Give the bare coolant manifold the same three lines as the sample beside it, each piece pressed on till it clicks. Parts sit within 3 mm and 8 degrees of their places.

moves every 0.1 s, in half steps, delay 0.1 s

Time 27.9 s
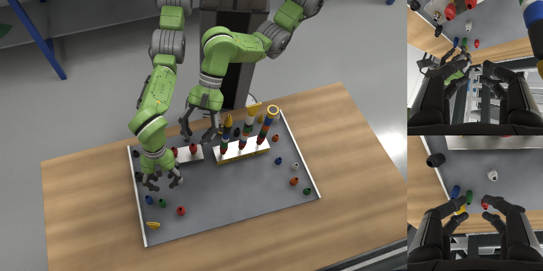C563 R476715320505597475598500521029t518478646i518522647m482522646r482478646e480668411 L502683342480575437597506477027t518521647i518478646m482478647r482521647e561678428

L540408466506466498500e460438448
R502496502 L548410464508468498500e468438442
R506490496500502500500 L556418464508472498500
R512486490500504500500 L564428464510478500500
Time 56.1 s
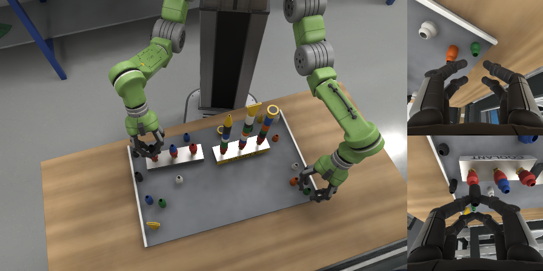C563 R466709342514591461597495523011t519487645i518514646m482505645r482495645e478682435 L592728317470592473568500426028t518522646i518478646m482479646r482521647e593679409

R500512502
R500516502
R500518504
R500516504
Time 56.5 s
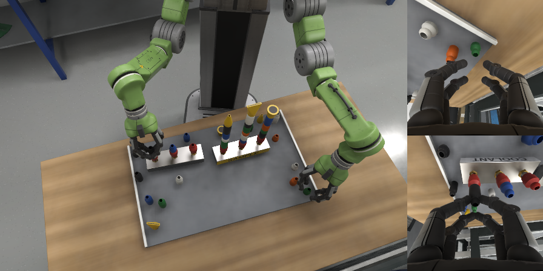C563 R465712343514591461597494523010t519487645i518514646m482505645r482495645e478683436 L592728317470591473568500426028t518522646i518478646m482479646r482521647e593679409

R500520504t500519491i500468482m500471481r500529481
R500524504t500523488i500464477m500467476r500534476e502500506
Rt500526485i500459472m500462471r500538471
Rt500530481i500456468m500459466r500541466
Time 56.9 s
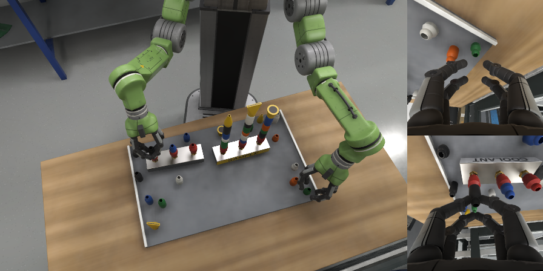C563 R465712343514591461597495523010t518488645i518514646m482505645r482495645e478682436 L593728317470591473568500426028t518522646i518478646m482479646r482521647e593678409

Rt500533478i500453463m500456460r500544460
Rt501534477i500451460m500455457r500545457
Rt501526484i500459473m500462471r500538471 L498500500
R498510502t500509496i500484494m500485493r500515493 L498510500
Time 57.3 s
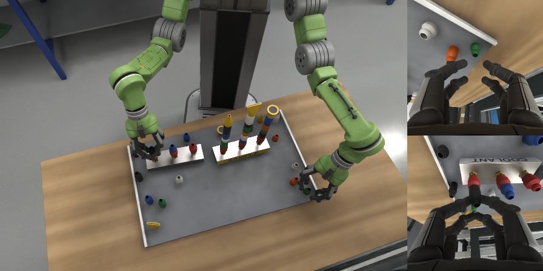C563 R465713343514591461597495523009t518489644i518515646m482504645r482496645e478682436 L592728317470591473568500426028t518522646i518478646m482479646r482521647e593678409

R498498502t500499500i500500501m500500501r500500501 L498522502
R498496500t500498500i500501500m500501500r500499500 L498532502
Rt500498500i500502500m500501499r500499499 L500536502t500498500i500502500m500502500r500497500
Rt500498500i500502499m500501499r500499499 L500530502t500495500i500505500m500505500r500495500
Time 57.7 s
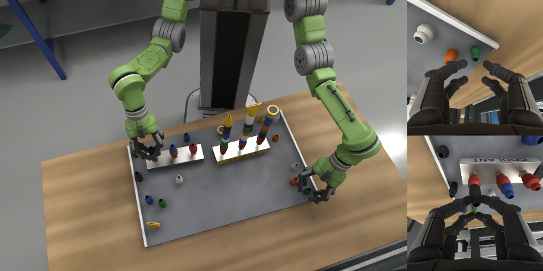C563 R465712342514591462597494523014t518487644i518517646m482507646r482493646e478682436 L592734317470592473568500426027t518521646i518478646m482479646r482521647e593680409

Rt500494501i500505500m500507500r500493500 L500520504r500495500
Rt500492502i500507500m500513501r500487501 Lt500495500i500505500m500505500r500495500
Ri500505501m500513501r500487501 Lt500495500i500505500m500505500r500495500
Rt500497501i500501500 Lt501501500i500505500m500505500r500495500
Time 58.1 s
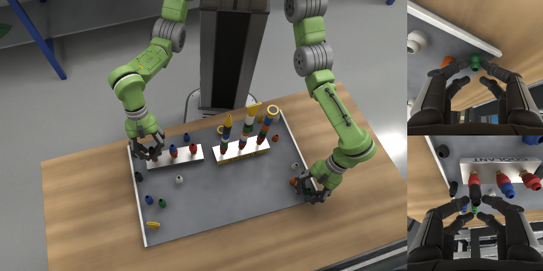C563 R465712342514591461597495523026t518480646i518522646m482515646r482485646e478682436 L592738317470592473568500426017t518516647i518483647m482484647r482516647e593680410

Li500499500m500505500r500495500
Ri500499500m500502500 Li500499500m500505500r500495500
Rr500499500 Lm500505500r500495500
Lm500505500r500495500
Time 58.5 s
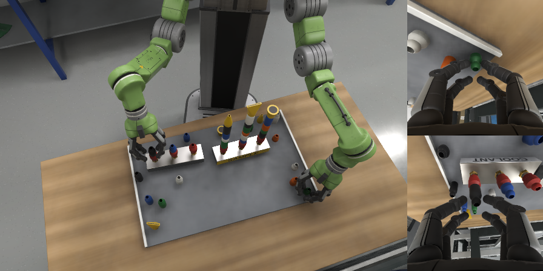C563 R465712342514591461597495523028t518478646i518522646m482521647r482479646e478682436 L592738317470592473568500426019t519518647i518483647m482490647r482510647e593680410

Lm500505500r500495500
Lt500492497i500512495m500510495r500489495
Lt500477489i500534482m500530480r500469480
Lt500465479i500547466m500544463r500456462
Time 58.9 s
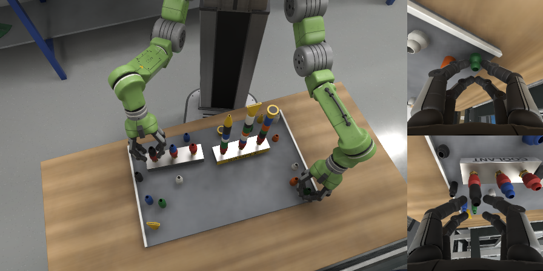C563 R465712342514591461597495523028t518478646i518522646m482522647r482478647e478682436 L592738317470592473568500426017t519517646i518484646m482493647r482506647e593680410

L500500502t500470482i500542471m500540467r500459466
Lt500473485i500540474m500538471r500462470
Lt500480490i500534480m500531479r500469478
Lt500484493i500529484m500526484r500473483
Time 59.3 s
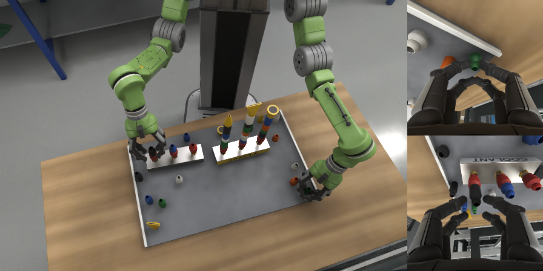C563 R465712342514591461597495523028t518478646i518522646m482522647r482478647e478682436 L592738317470592473568500426010t519512644i518486646m482495645r482505645e593680410

Lt500480490i500534480m500531479r500468478
Lt500476487i500539475m500536474r500464473
R500496502 Lt500470482i500544468m500541466r500458465
R500484502 L500492502t500467479i500548462m500544460r500455459
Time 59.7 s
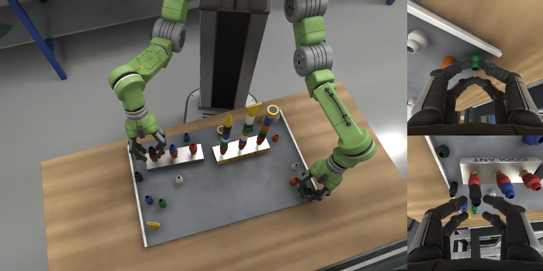C563 R465712342514591461597495523028t518478646i518522646m482522647r482478647e478682436 L592738317470592473568500426010t519513645i518487646m482495645r482505645e593680410

R498470502 L498480500t500467478i500548461m500545459r500455458
R490458504498500500500 L486464498500498500500t500472483i500544467m500540467r500459466e496498498
R478452504 L472450500t500478489i500538476m500534476r500465475e488498496
R452450504496500500500 L448440498502498498500t500485493i500531483m500527483r500472482
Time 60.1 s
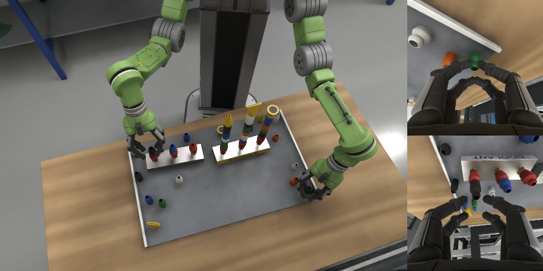C563 R464707342514591461597495523028t518478646i518522646m482522647r482478647e477680435 L591734317470592473568500427009t519511644i518486646m482496645r482504645e593680410

R428452502496500502500 L426436496504496496500t500483492i500533481m500529481r500471480
R412460499 L414440499504496494500t500478489i500537477m500533477r500466476
R406468495500502504500 L410442499504496496500t500474485i500541471m500537471r500462470
R406472491502504504500 L408444499506496498500t500471482i500545466m500541466r500458464
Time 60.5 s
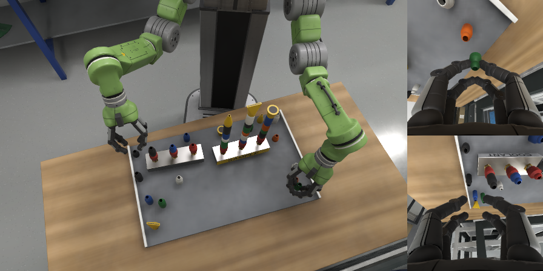C563 R448696342513590459597496523028t518478646i518522646m482522647r482478647e469674429 L575720316475593473571499429010t519512645i518486646m482495645r482505645e585676408

R412476489502504506500 L408446501506498498500t500468479i500548461m500544460r500455459
R426482490 L408450503504498498500t500467478i500550458m500545458r500454456
R442488492500502504500 L408452505502498498500
R462494494 L406454507502498498500t500472483i500546465m500541466r500458464
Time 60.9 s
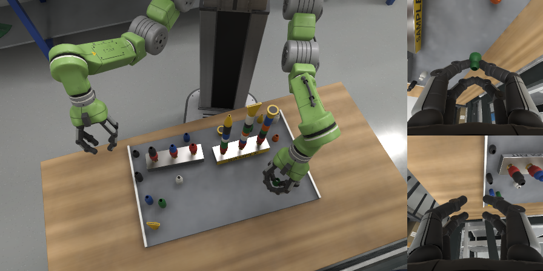C563 R430692340510591460598498521028t518478646i518522646m482522647r482478647e461669423 L555709316478594476572500431009t519511644i518486646m482496645r482504645e577671405

R480498496 L404454509504498498500t500478488i500540473m500535474r500464473
R492502500500500502500 L406456509t500484493i500532481m500528482r500471481
L406458511502498500500t500487495i500528485m500523486r500476485
L406460513
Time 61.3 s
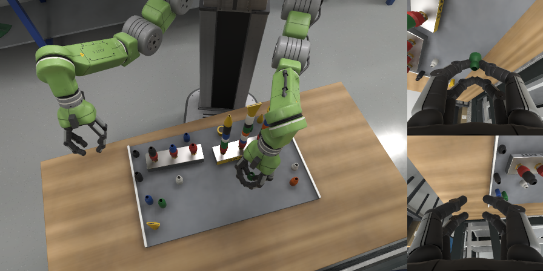C563 R425692339509591460598499521028t518478646i518522646m482522647r482478647e460668422 L534699318480595478573500432010t519512645i518486646m482495645r482505645e567664401

L404462517500498500500
L404466519
L402468521t500484493i500526486m500524486r500475485
L402472523500498502500
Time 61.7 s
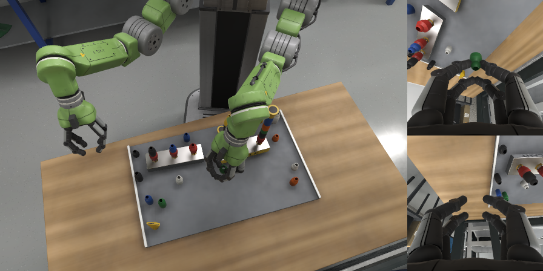C563 R425692339509591460598500521028t518478646i518522646m482522647r482478647e460668422 L515693320481595477574499433010t519514646i518487646m482495645r482505645e559659400

L404474527
L404480531498498504500
L404488535496498504500
L406500539494498504500t500482492i500529484m500527484r500473483
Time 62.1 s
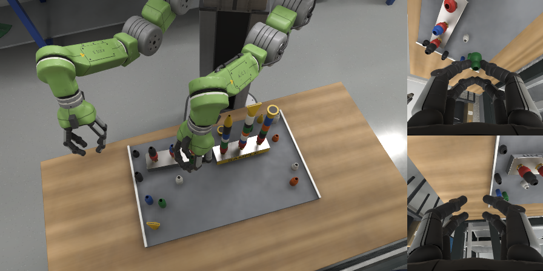C563 R425692339509591460598500521028t518478646i518522646m482522647r482478647e460668422 L491687327480595477575500434010t519514646i518487646m482495645r482505646e545652401

L410510543492496506500t500478489i500534479m500531479r500468478
L420526546492494508500t500475486i500538474m500536474r500464473
L432540546492494508500t500471483i500542469m500539469r500460468
L456550538494494506500t500468480i500546464m500543463r500457462
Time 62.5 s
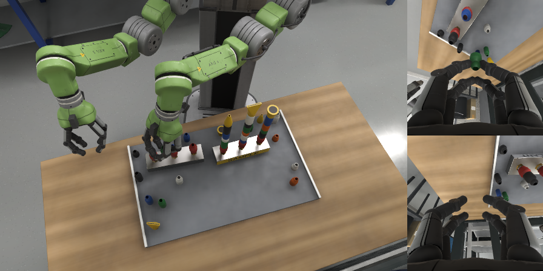C563 R425692339509591460598500521028t518478646i518522646m482522647r482478647e460668422 L473690334478593472577500437010t518513645i518487646m482495645r482505645e539654405

L476550528494496504500t500466477i500549458m500545458r500454456
L490538516496498504500
L498524508t501472483i499545465m500541466r500458465
Re498498498 L502510504t501478488i499539473m500535474r500464473e500514500
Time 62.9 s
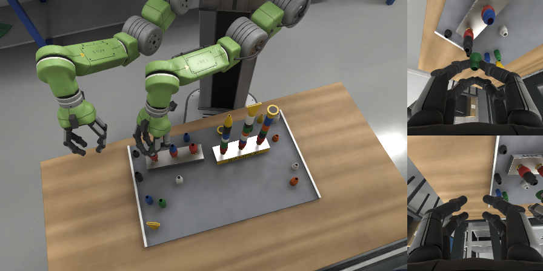C563 R425692339509591460598500521028t518478646i518522646m482522647r482478647e460668422 L466701340476592468579500439009t518511644i518487646m482496645r482505645e538660411

Lt501484492i499532481m500528482r500471481
L502498502t500487495i499527485m500523487r500475486
R502496502 Li499527485m500523486r500475485
hold
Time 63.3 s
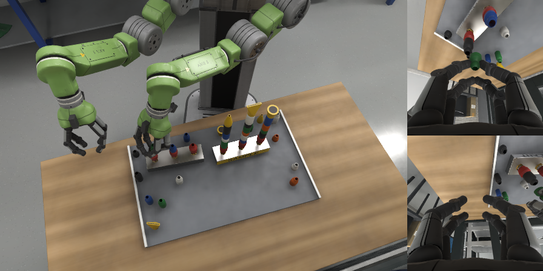C563 R425692339509591460598500521028t518478646i518522646m482522647r482478647e460668422 L466702340475591468579500439010t519513645i518487646m482495645r482505646e538662411

hold
Lt500484493i499526486m500524486
hold
R506498502 L506498502
hold
